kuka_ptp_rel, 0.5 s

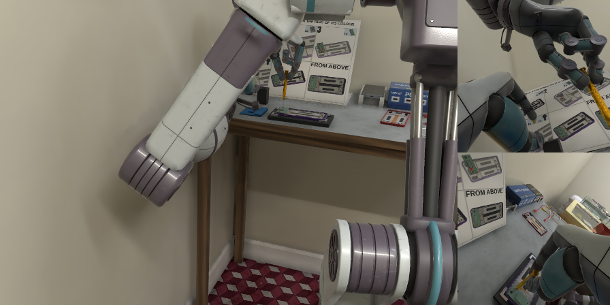R joints 115 -16 -104 67 -90 115 -13, 632 250 945, -4 -3 -100, 7 -100 3, 0, tips 22 48 153, 25 71 154, 9 56 78. L joints 15 33 1 108 21 10 26, 707 349 906, 88 -31 -36, -41 -10 -91, 12, tips 22 -35 154, 23 -82 155, 9 -54 92. Torso joints 464. Base. Camera -817 214 1254, 92 13 -37, 15 -99 3

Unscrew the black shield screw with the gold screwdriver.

R: PTP_REL {A1 -0.74, A2 2.82, A3 1.88, A4 7.98, A5 -11.08, A6 -1.09, A7 -12.21}
R: SET_thumb({thumb_x 2.0, thumb_y -0.6, thumb_z -0.3})
L: PTP_REL {A1 0.11, A2 0.01, A3 0.08, A4 0.20, A5 0.02, A6 -0.20, A7 -0.01}
L: GRIP(12.8)
SET_torso({t1 -1.3})
